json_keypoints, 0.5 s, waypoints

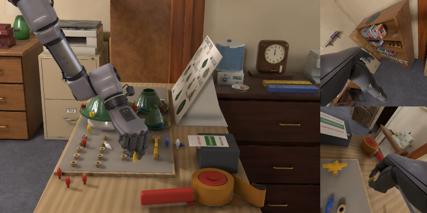R 1 -703 930, 0 0 -100, -26 -97 0, 0, tips 14 36 124, 21 57 126, 5 44 64, -12 42 57, -27 39 52. L 488 386 1467, 0 0 -100, -100 0 0, 96, tips 15 12 123, 26 -105 124, 5 -106 125, -16 -106 122, -40 -102 103. Base. Camera -838 -1246 1439, 82 46 -34, 50 -87 3
{"right": {"points": [1.6, -703.4, 1049.7, 3.7, -693.7, 929.7, -1.4, -713.0, 929.8], "thumb": [13.6, 36.2, 123.8], "index": [21.3, 56.6, 125.7], "middle": [5.0, 43.7, 64.1], "ring": [-11.6, 41.5, 56.6], "little": [-27.4, 38.9, 52.0]}, "left": {"points": [488.1, 385.9, 1587.2, 430.2, 386.0, 1467.1, 546.2, 385.9, 1467.3], "thumb": [15.0, 12.0, 123.1], "index": [25.9, -105.4, 124.4], "middle": [5.0, -106.2, 125.3], "ring": [-16.1, -106.3, 121.7], "little": [-39.7, -102.0, 103.2]}, "base": [0.0, 0.0, 0.000]}

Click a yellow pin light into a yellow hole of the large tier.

{"right": {"points": [40.3, -636.3, 1066.3, 42.7, -626.0, 946.4, 38.5, -645.6, 946.3], "thumb": [17.9, 49.9, 119.5], "index": [20.3, 41.9, 119.9], "middle": [5.0, 44.2, 62.9], "ring": [-11.6, 42.3, 55.7], "little": [-27.5, 39.9, 50.8]}, "left": {"points": [488.1, 385.9, 1587.1, 430.3, 386.0, 1467.1, 546.3, 385.9, 1467.2]}, "base": [-0.1, 0.2, 0.000]}
